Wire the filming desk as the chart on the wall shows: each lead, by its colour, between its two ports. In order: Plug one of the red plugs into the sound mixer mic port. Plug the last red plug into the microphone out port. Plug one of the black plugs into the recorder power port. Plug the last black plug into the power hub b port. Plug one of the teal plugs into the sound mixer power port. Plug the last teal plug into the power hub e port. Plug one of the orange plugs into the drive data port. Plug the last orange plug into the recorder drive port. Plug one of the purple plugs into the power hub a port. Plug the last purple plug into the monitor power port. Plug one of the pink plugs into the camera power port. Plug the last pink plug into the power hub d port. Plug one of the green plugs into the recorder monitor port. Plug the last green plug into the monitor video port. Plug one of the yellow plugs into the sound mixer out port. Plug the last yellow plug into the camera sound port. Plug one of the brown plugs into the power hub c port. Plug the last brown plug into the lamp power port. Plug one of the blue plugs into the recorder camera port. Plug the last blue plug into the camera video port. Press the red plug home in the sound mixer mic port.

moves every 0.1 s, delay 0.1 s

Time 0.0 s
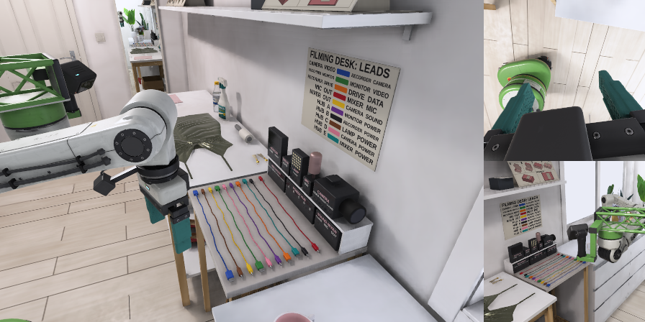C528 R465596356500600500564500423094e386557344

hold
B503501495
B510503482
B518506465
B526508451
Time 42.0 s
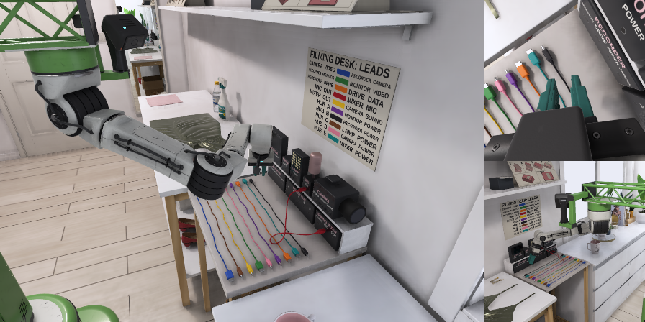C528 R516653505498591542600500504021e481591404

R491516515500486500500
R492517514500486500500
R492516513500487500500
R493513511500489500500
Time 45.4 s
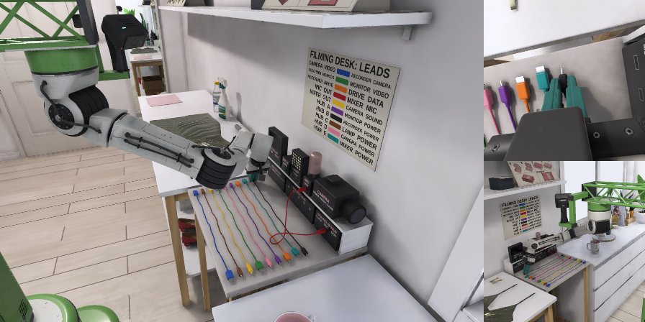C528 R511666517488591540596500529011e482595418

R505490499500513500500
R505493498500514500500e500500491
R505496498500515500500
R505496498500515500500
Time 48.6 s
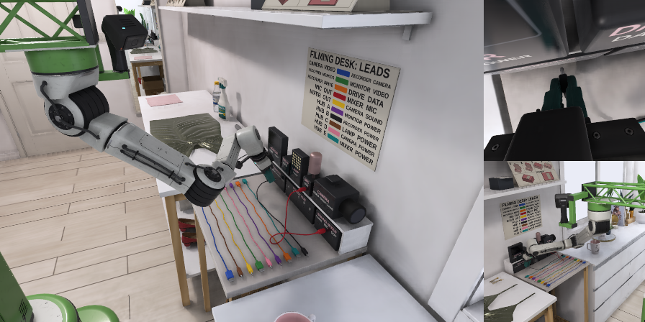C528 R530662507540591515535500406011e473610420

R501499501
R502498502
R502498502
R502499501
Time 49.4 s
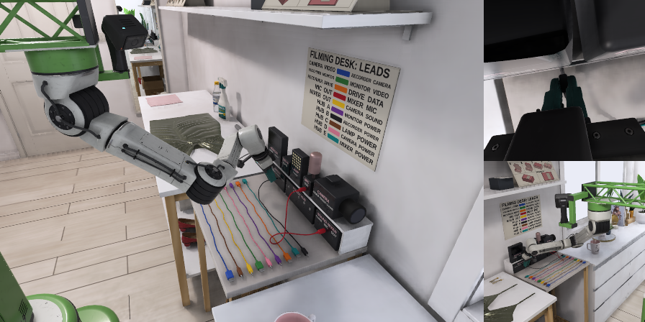C528 R532662508539591515535500406011e474609422

R504499502
R505499502
R505499502
R505499502
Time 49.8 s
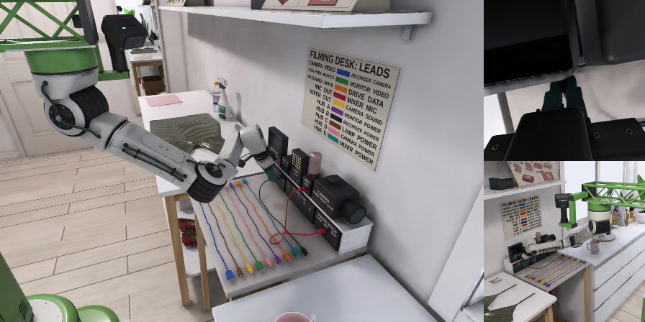C528 R533662509538591514535500406011e474609423

hold
R504500502
hold
hold
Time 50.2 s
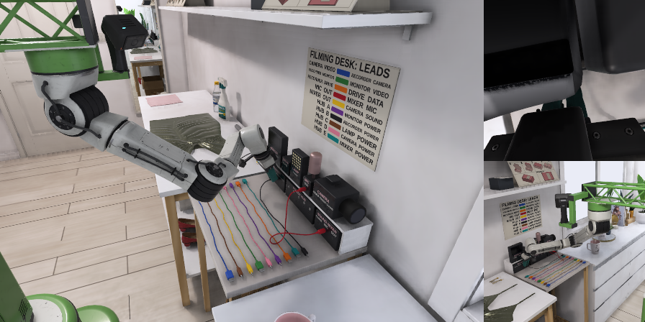C528 R533662509539591514535500406011e474608423

hold
R501499500e502498498
R500499500
R499499500
R498499500
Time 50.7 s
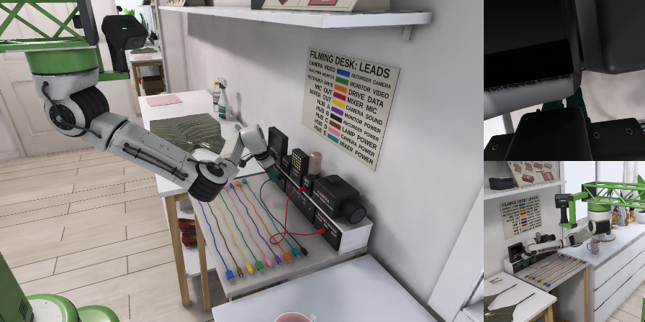C528 R533662509539591515535500406011e475608423

hold
hold
R499499500500500500514
R499499500500500500510
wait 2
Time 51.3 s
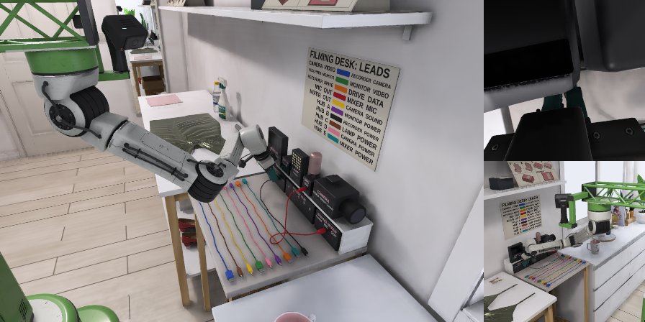C528 R533662509540591515535500406012e475608422

R500499500
hold
hold
hold
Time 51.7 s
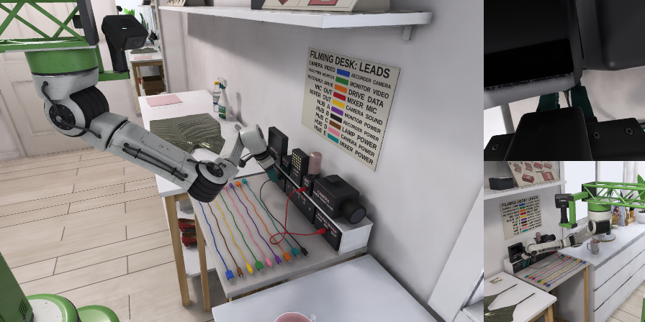C528 R533662509540591515535500406021e475608423

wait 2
R497494498
R494487496
R491479493500502500500
R490475488500504500500
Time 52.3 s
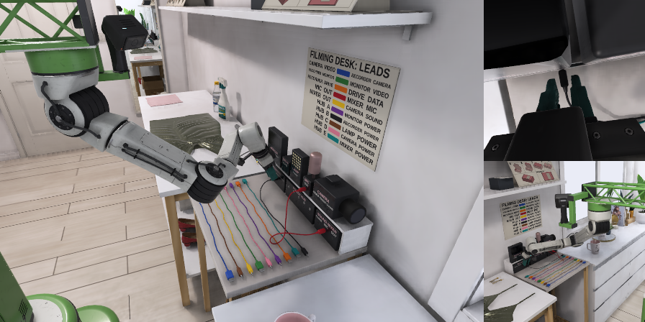C528 R531656508540591515534500406021e475608420

R493474473500509500500e500497480
R498476461500515501500
R502480457500518501500
R504485460500518500500e495502482
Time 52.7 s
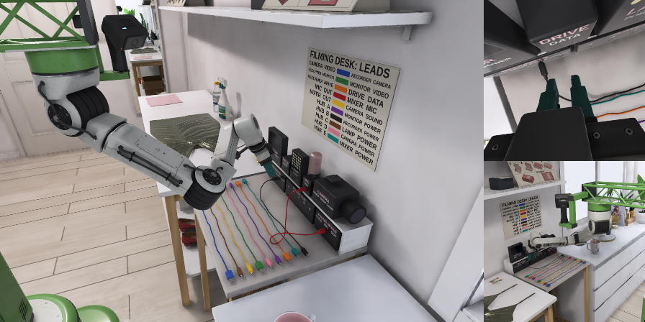C528 R529646493541591507516501401021e473608411

R505488464499517500500
R506490467499516500500
R505491470500516500500
R505491471500516500500e498500491
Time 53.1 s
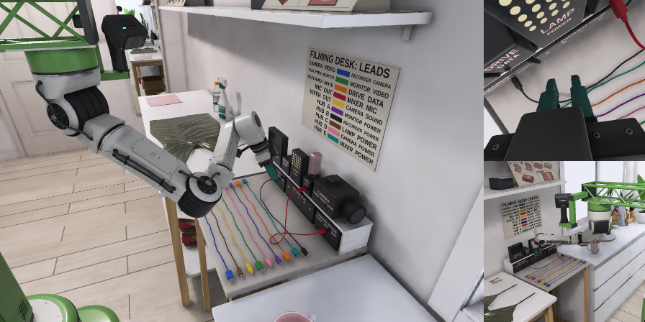C528 R531642479542591497492501400021e471609406

R505492472499515500500
R506492472499515500500
R506494473500516500500
R506495474500516500500
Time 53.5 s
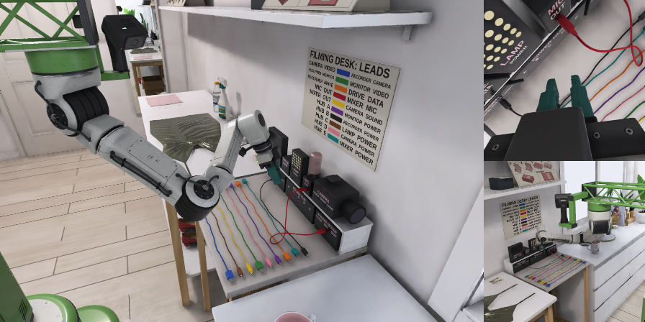C528 R534639467540591487469500405021e470610403

R506496474500515500500e499499495
R507497474500515500500
R508498473500516500500
R508500473500516500500
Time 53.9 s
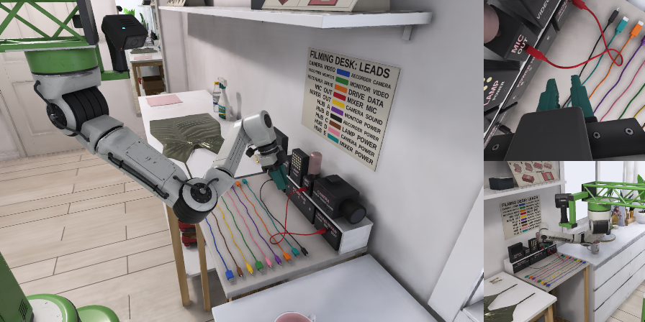C528 R536637455536591478448500415021e469610401

R507502473500516500500e499500496
R507505472499516500500
R508508472499516500500
R508510472500517500500
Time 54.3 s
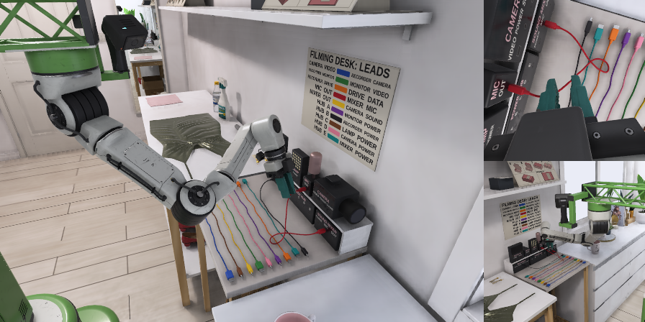C528 R540640443530591470429500429021e468611400

R508512472500517500500
R508514473500516500500e499501497
R509516475500514500500
R509517475500513500500
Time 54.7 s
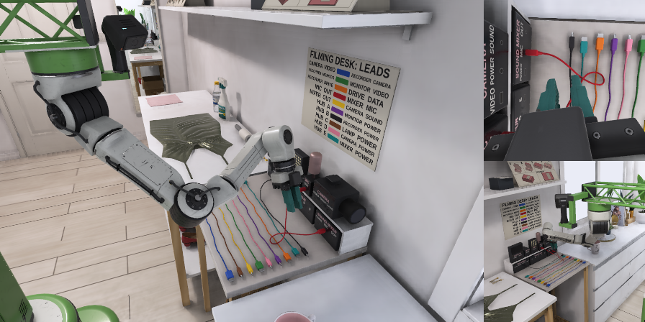C528 R543645433523591465416500446021e467612399

R508521476500511500500
R507526476500509499500
R506530479500508499500e495504499
R506529483500506500500
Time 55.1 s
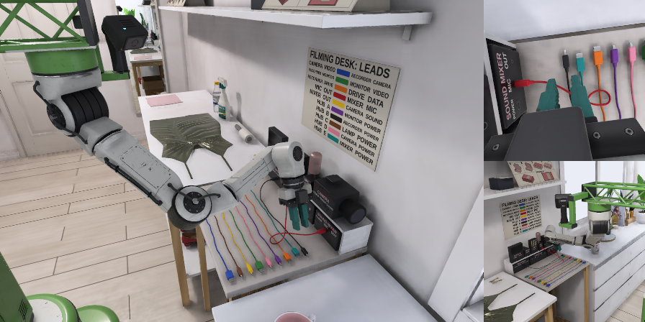C528 R546657422516591461408500462021e465614399

R504522489500503500500
R502515494500502500500
hold
hold
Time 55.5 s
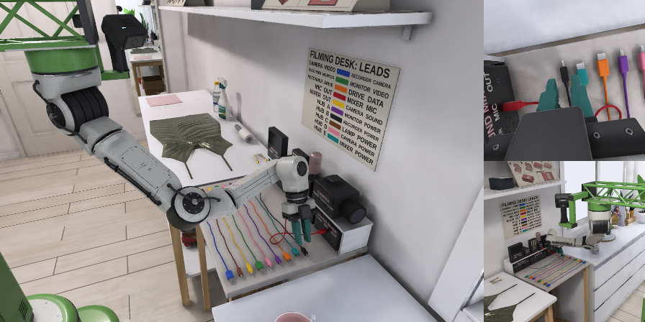C528 R547664418514591461406500465021e465614400

R500499500
hold
R500500500
R501501499
R501503497
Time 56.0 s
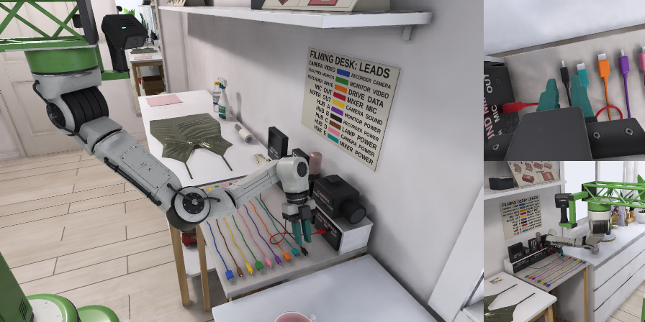C528 R548664418515591461406500465021e465614400

R502506495
R502509495
R501510496
R500509497
